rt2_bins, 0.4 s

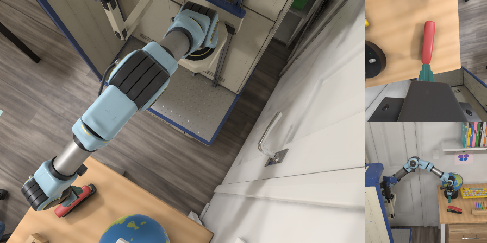R 98 -751 857, 0 1 -100, -95 32 0, 0. Camera 382 -576 1818, -12 19 -97, 86 51 0

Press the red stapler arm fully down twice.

0 128 128 121 128 128 128 255
